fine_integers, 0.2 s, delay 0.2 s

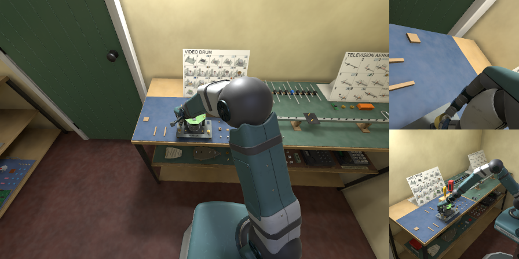R 539 361 71, 2 2 -100, 81 58 3, 0, tips 16 35 124, 16 56 125, 7 45 63. Base. Head 10 53. Camera 13 186 729, 59 11 -80, 18 -98 0
53948,36147,7064,14340,27802,448,8,1586,3541,12377,1634,5635,12477,667,4462,6299,0,0,0,1769,9230

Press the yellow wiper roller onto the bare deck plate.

53941,36158,6406,14351,27774,436,0,1722,4740,11972,1797,4558,12069,665,4461,6283,-2,1,3,1740,9226
